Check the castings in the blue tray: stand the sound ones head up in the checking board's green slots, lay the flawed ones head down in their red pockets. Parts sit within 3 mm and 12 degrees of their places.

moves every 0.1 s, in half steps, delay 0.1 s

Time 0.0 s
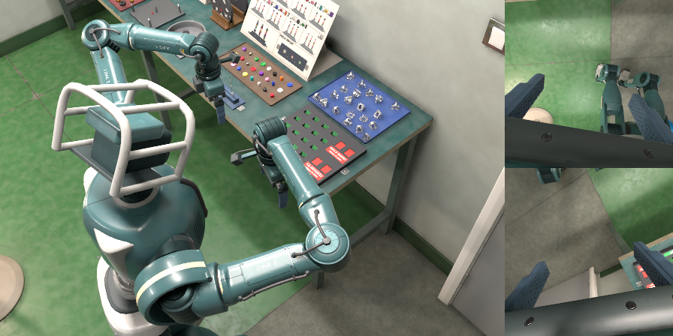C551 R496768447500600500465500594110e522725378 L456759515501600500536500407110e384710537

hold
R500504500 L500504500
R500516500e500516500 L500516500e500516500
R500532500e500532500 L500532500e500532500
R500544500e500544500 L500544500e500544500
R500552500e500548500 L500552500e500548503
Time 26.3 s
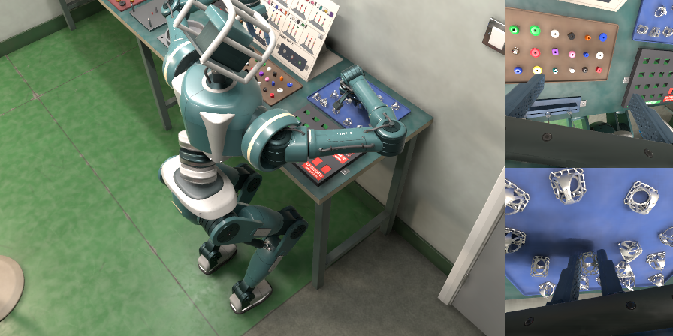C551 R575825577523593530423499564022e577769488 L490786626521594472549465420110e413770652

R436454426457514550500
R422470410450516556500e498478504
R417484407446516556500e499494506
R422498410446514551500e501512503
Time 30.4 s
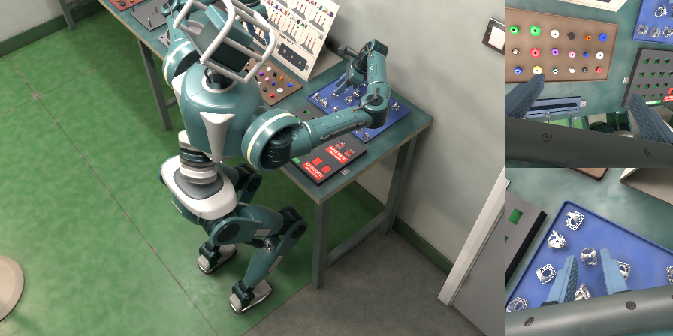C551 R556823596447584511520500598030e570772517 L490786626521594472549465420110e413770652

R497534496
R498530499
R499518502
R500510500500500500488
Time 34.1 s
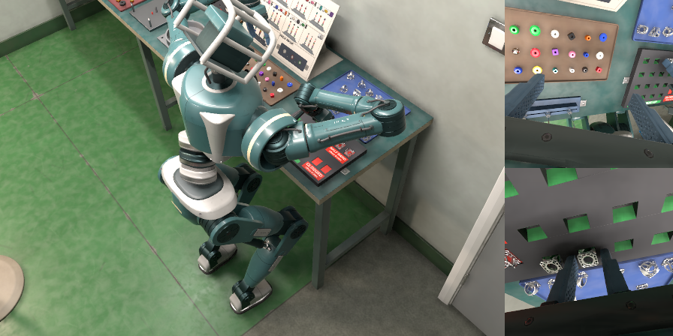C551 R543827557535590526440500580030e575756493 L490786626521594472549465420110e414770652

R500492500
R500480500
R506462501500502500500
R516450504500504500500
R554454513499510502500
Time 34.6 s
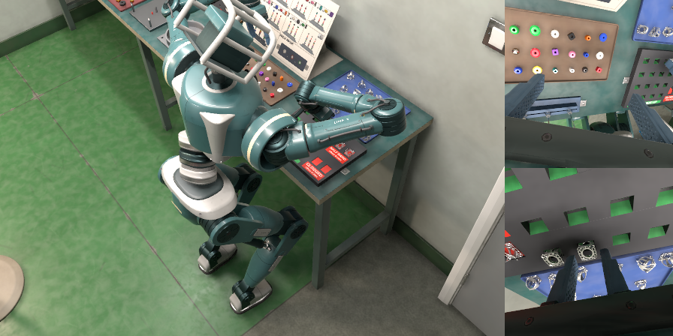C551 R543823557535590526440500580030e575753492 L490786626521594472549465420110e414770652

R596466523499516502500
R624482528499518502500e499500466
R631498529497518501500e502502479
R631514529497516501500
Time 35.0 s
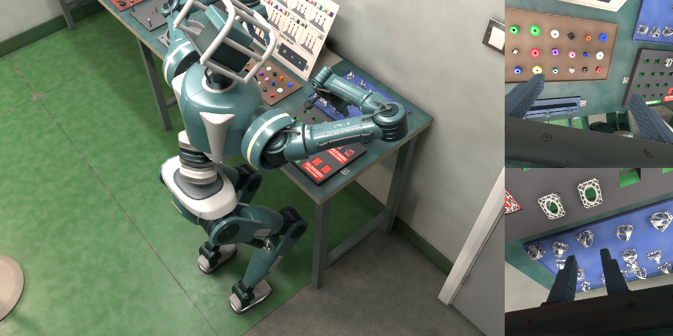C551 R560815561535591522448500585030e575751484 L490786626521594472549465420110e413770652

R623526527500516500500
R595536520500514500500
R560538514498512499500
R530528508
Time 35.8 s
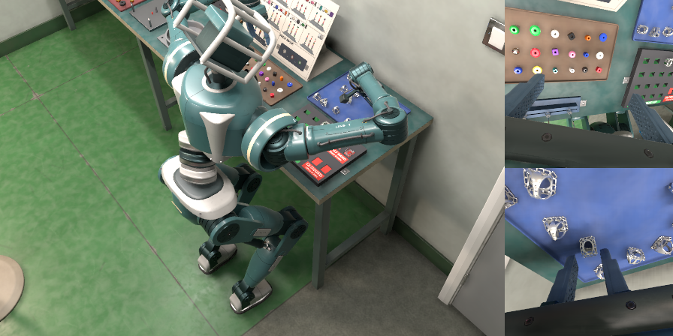C551 R589823567537591515461500592030e576756486 L490786626521594472549466420110e413770652

hold
R501514503502502501500
R503528504
R502534501
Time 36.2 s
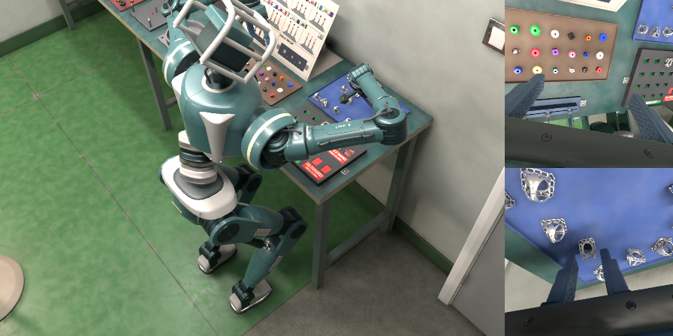C551 R589825567537591516462500592030e576757486 L490786626521594472549465420110e413770652

R500528500
R500518500
R500508500500500500488
R500502500
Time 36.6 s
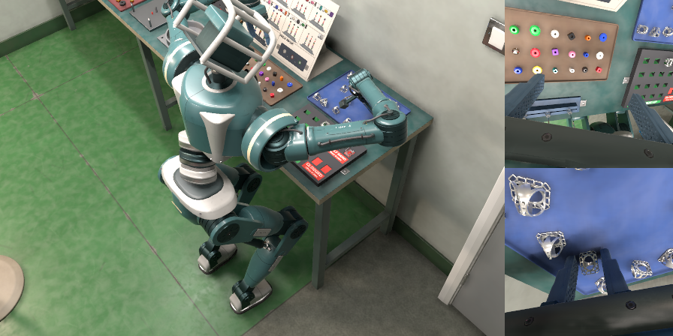C551 R589830568537591516462500592029e576760487 L490786626521594472549465420110e413770652

hold
hold
R500498500
R500490500500500500495
R500478500
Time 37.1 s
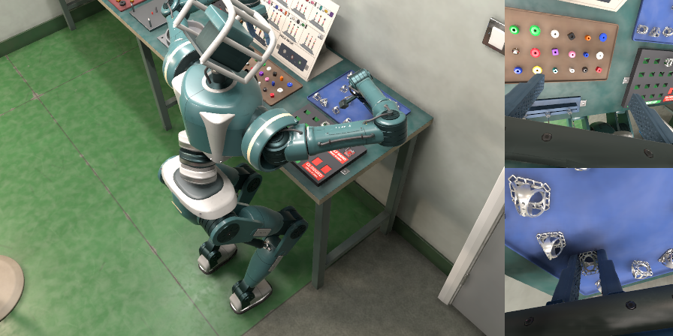C551 R589830567537591516462500592022e576760488 L490786626521594472549465420110e413770652

R496462500497498505500
R486452502492498512500
R452450498480494526500
R415454496471490541500
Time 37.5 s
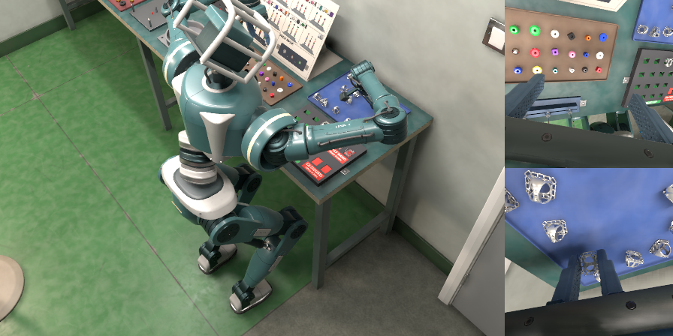C551 R587822567532594513461501592022e576757487 L490786626521594472549466420110e413770652

R386464495466488550500e492478547
R373474495465488552500e491488558
R368486492467488553500e493504555
R368494492470488552500e494518553
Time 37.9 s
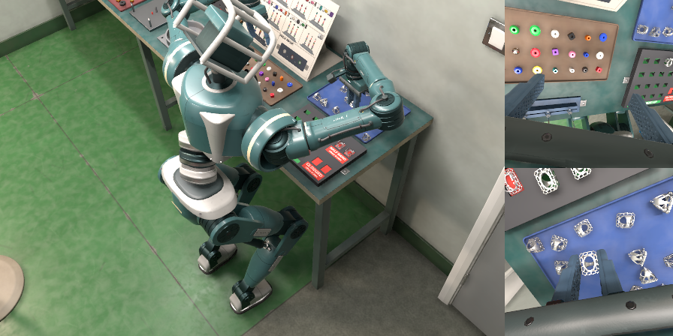C551 R563815566497600491451506587022e574753496 L490786626521594472549466420110e413770652

R372506492472488553500e495534551
R385514494473490554500e494546553
R418522495480492546500
R450524497486494533500
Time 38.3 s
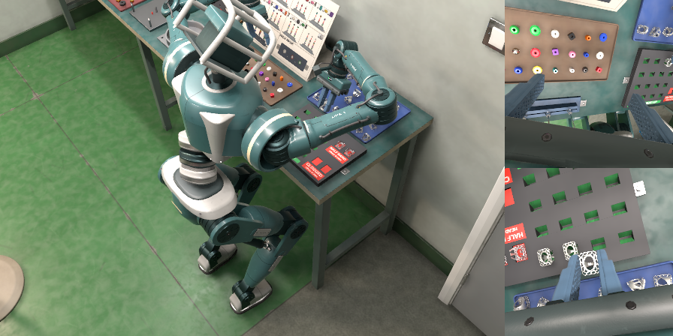C551 R538816565463588471442503581022e573759507 L490786626521594472549466420110e414770653

R479518498
R494508499497500505500
hold
hold
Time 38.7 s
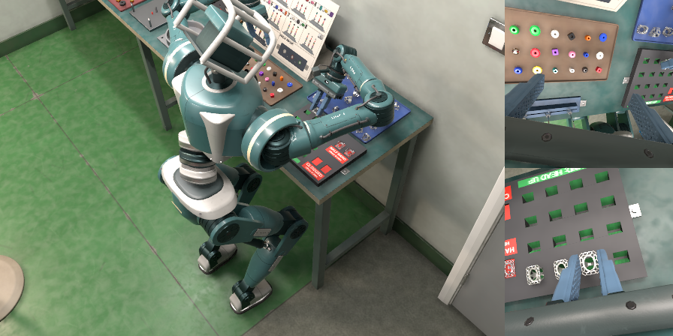C551 R534819565454582466440500580022e573764511 L490786626521594472549465420110e414770652

R498516499
R497530496502498501500
R499536497
R501530498
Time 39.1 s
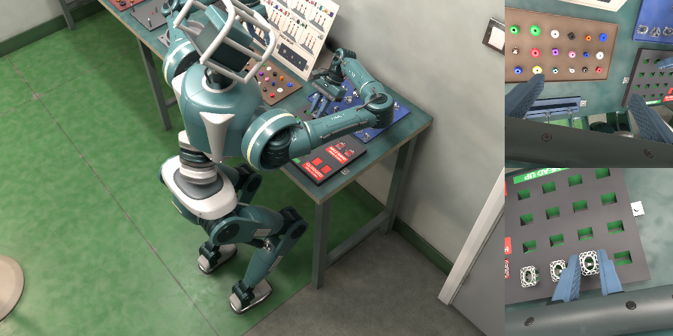C551 R534823564454582466439499580022e573766511 L490786626521594472549465420110e413770652

R500518500
R500508500501500498514
R500502500500500500508
hold
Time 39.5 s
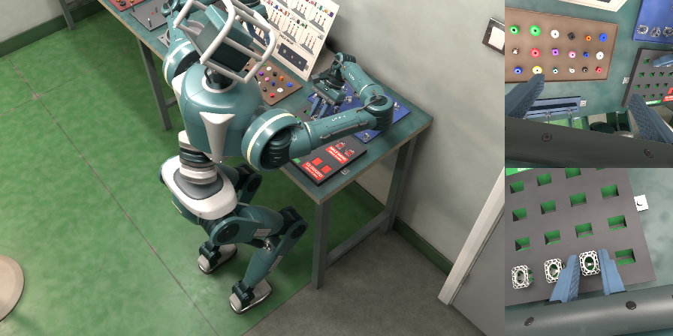C551 R534826564455582466440499580030e573768511 L490786626521594472549465420110e413770652

hold
R500498500
R500490500
R502476501499500497500
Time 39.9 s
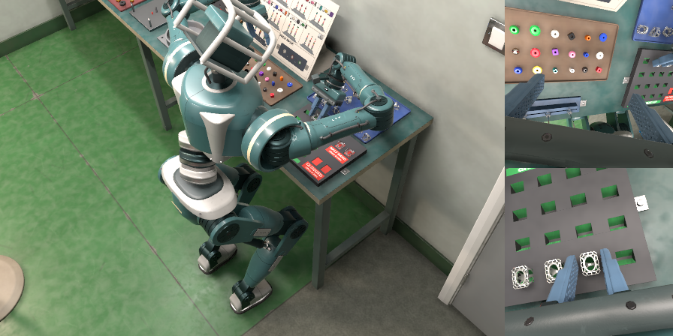C551 R534826564454582466440499580030e573769511 L490786626521594472549465420110e413770652

R508460497
R518450491500500496500e503462486
R554454471498502490500
R590466453497502483500
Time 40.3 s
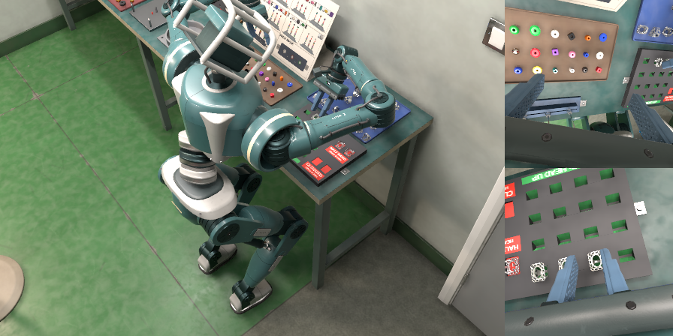C551 R536818563456583466440501580030e573764509 L490786626521594472549465420110e413770652

R614484441496502480500
R621498437495500482500
R618512438495500482500
R606524443497502483500e505500453
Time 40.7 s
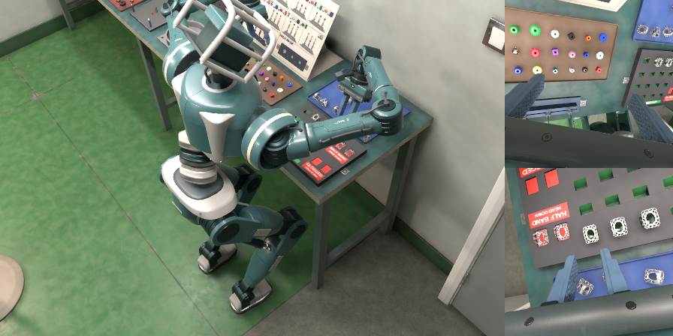C551 R560815550467587465442511580030e575759497 L490786626521594472549465420110e413770652

R581534458498502486500e503500468
R552536472497500487500
R524526487
hold
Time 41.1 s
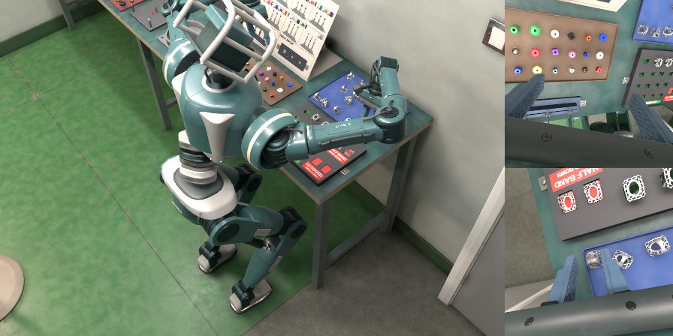C551 R575821543475590463444517581030e576760490 L490786626521594472549465420110e413770652

R500502500501500498500
R500500500
hold
R500502500
R498514499
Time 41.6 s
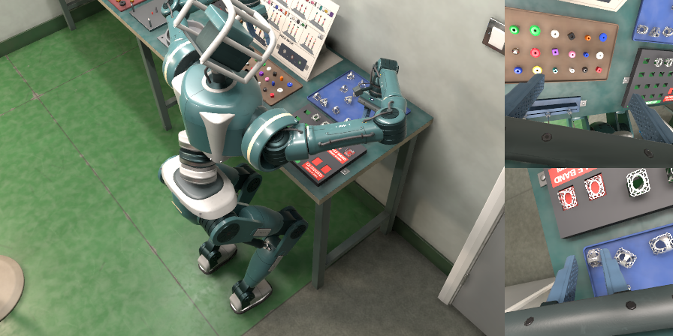C551 R575822542476590464444518581030e576760490 L490786626521594472549465420110e413770652

R498530499
R498534499500502500500
R500528500
R500518500
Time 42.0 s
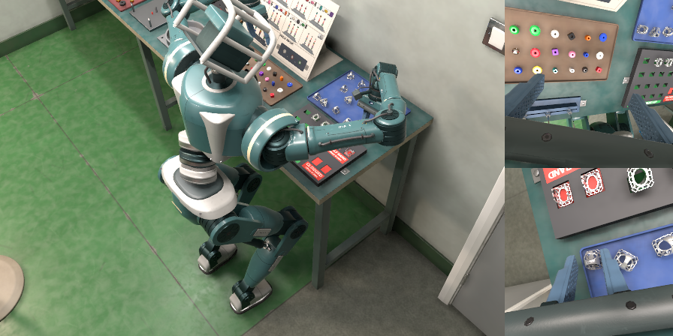C551 R575827542476590464444518581030e576762490 L490786626521594472549465420110e413770652

R500510500502500501486
hold
R500500500500500500500
hold
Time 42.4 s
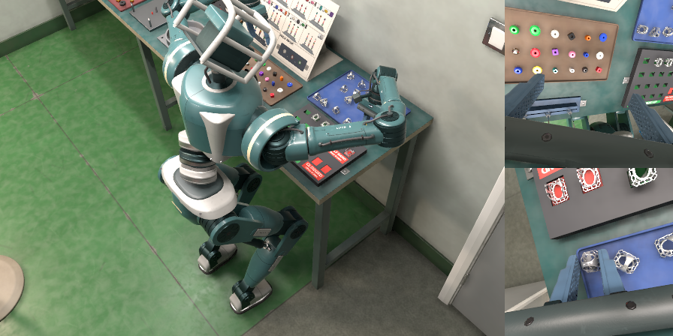C551 R575829542475590464445517581021e577764490 L490786626521594472549465420110e413770652

R500498500
R500488500500500500495
R498474499
R492458494
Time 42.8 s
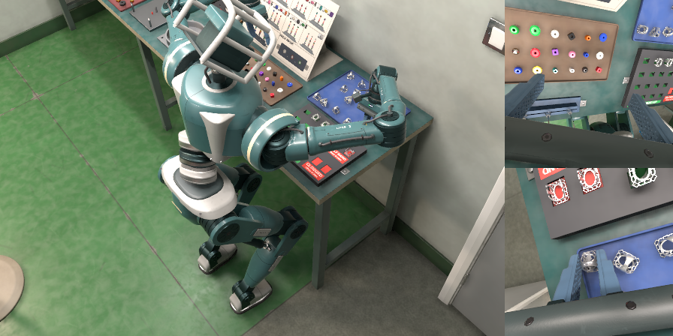C551 R575828542475590464445517581020e577763490 L490786626521594472549465420110e413770652

R481446484501498503500
R451446455503498504500
R418452426504498504500e493480407
R400468408506498505500e485486394
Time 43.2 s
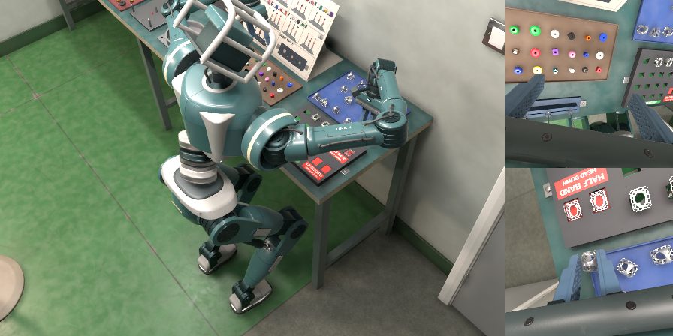C551 R570819538475590465443516581020e576759484 L490786626521594472549465420110e413770652

R393480405505496507500e480496396
R394496407505496507500e476508405
R402506414504498506500e474514418
R422520432504498506500e477518433
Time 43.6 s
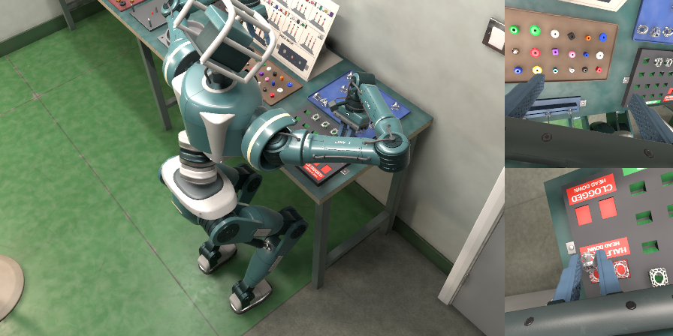C551 R549814519474591469441510580020e573758462 L490786626521594472549465420110e413770652

R448528456
R475522479
hold
R500502500502500501500
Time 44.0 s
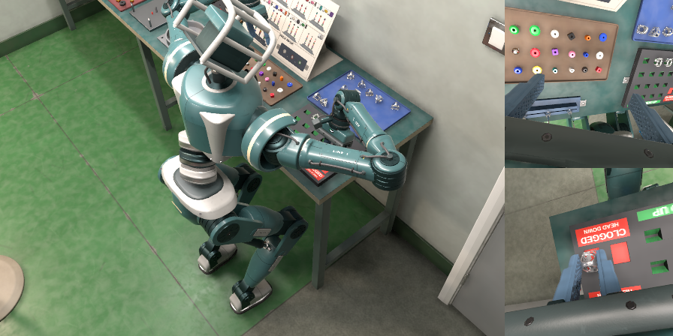C551 R537819508472591470440508580020e569761453 L490786626521594472549465420110e413770652

hold
R500500500
R500500500498500499500
R502504501496498496500
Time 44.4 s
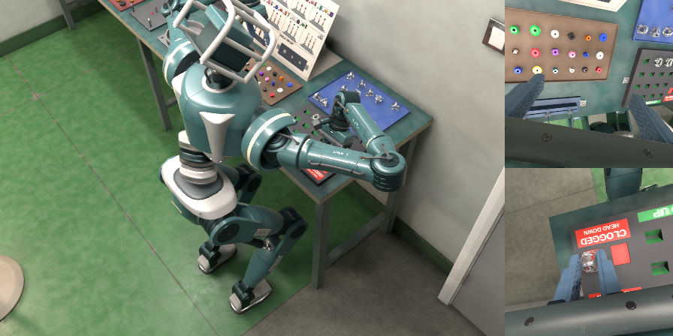C551 R537819508471591471440507580020e569762452 L490786626521594472549465420110e413770652

R503510499493498492500
R503520499494498495500
R500528500496498496500
R500532500
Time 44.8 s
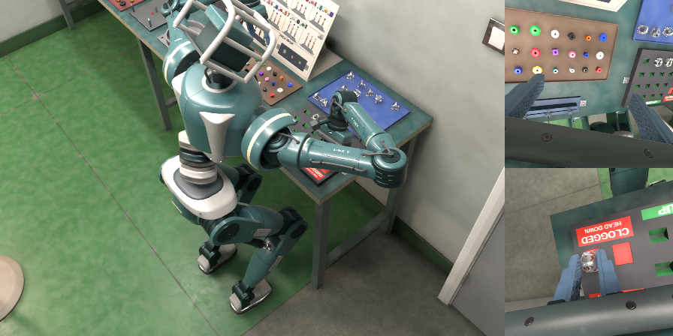C551 R537821508475591467439512579020e570762455 L490786626521594472549465420110e413770652

R500528500
R500518500
R500508500500500500514
R500502500500500500509
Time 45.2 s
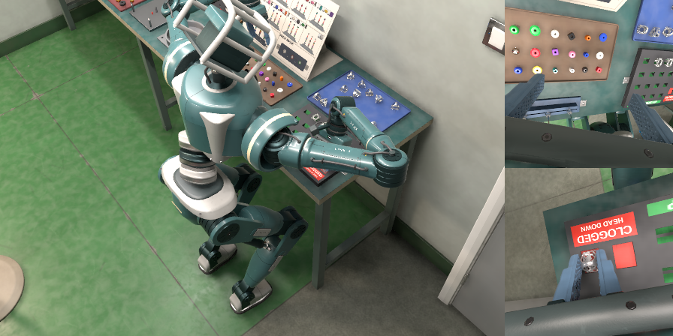C551 R537827508476591466439514578020e571764457 L490786626521594472549466420110e413770652

R500502500
hold
R500500500
R500490500
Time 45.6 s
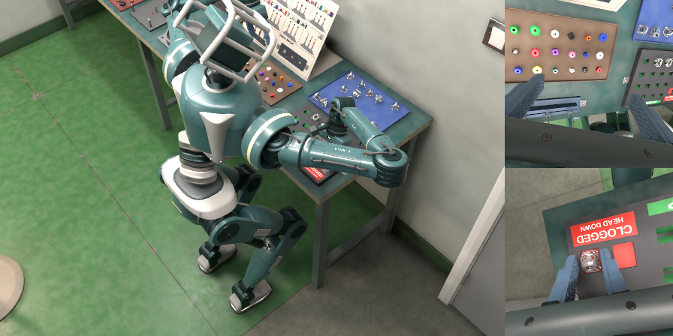C551 R537827508476591466439514578029e571764457 L490786626521594472549465420110e413770652

R499476502500504500500
R502464505497516492500
R509458513495534479500
R520464532492556467500e505466525
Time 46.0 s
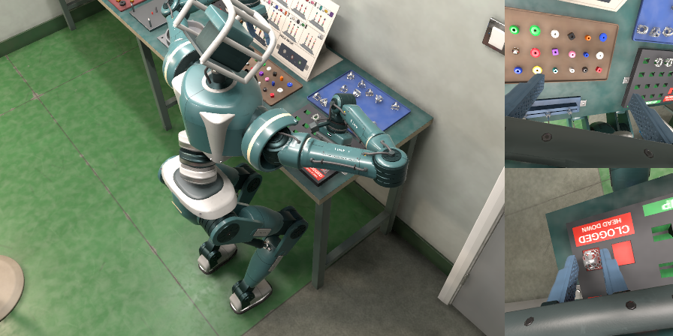C551 R538822509477591466443515581029e571762456 L490786626521594472549465420110e413770652

R531474551492576458500e510462538
R538484568494586454500e513466555
R544488578495590455500e513468564
R549492582499588457500e510470565
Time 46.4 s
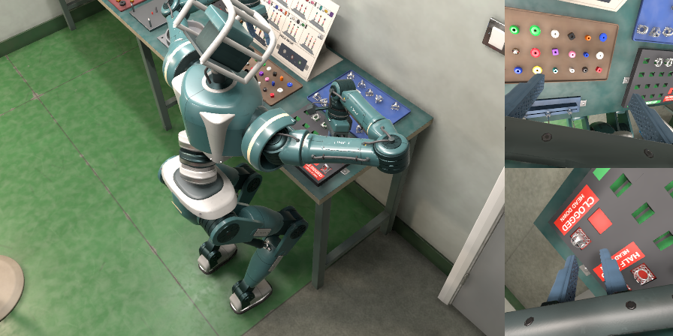C551 R543816519487595471495529596029e573755464 L490786626521594472549466420110e414770653

R551494586503590457500e506474568
R552496588507590459500e503476571
R553498591509592460500e501476570
R553500591512590462500e497478570
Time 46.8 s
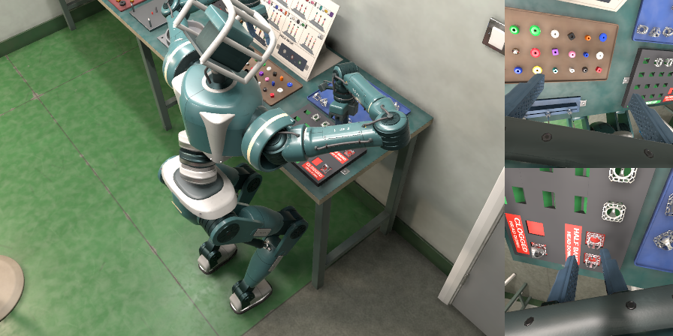C551 R554815537498597476562520576029e574749479 L490786626521594473549466420110e413770652

R555502592514592462500e494482571
R555504592518592464500
R555504592521592466500
R553506591525590468500
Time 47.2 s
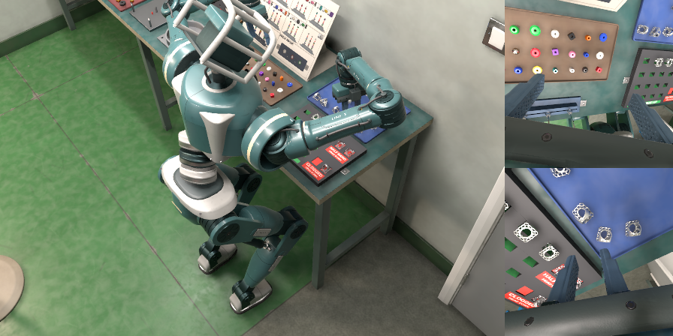C551 R565815556510598482598493521029e573746494 L490786626521594473549466420110e413770652

R553508591527590469500
R551510590530590470500
R550512588534590472500e481506566
R550514583537590474500e478506563
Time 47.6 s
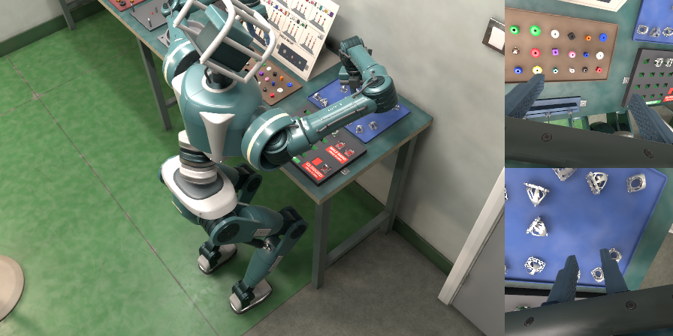C551 R576816575522597489586475455029e570746508 L490786626521594473549466420110e413770652

R546516579538590477500e479514556
R540518567539584479500
R533520554538576481500
R522520538534562486500
